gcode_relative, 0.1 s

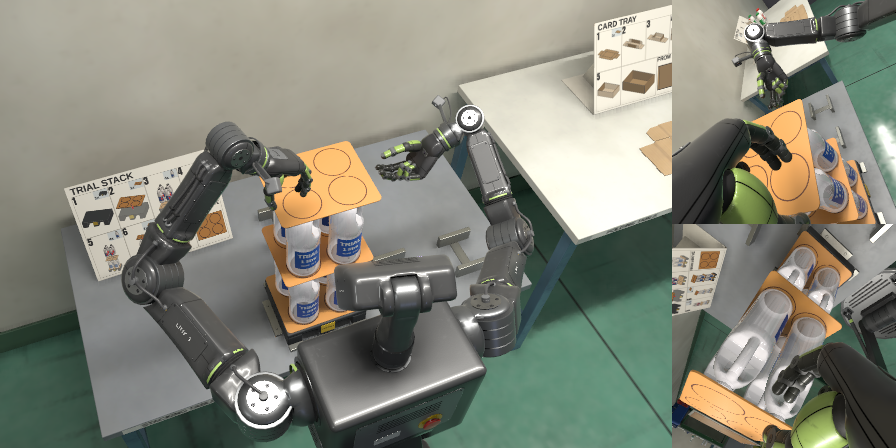R 536 -242 550, 1 99 12, -2 12 -99, 30, tips 15 24 124, 24 69 126, 7 69 125, -10 40 66, -22 40 59. L 417 41 674, -1 0 -100, -28 96 0, 52, tips 15 -13 124, 23 -80 125, 6 -80 125, -10 -40 66, -21 -40 59. Base. Camera -391 310 1684, 56 -26 -79, -38 -92 4

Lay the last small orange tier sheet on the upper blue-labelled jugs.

T1 G91 G1 X-0.2 Y-14.5 Z1.9 A0.1 B-0.1 C-0.3 S54.5
T2 G91 G1 X0.0 Y0.0 Z0.0 A0.0 B0.0 C0.0 S52.3
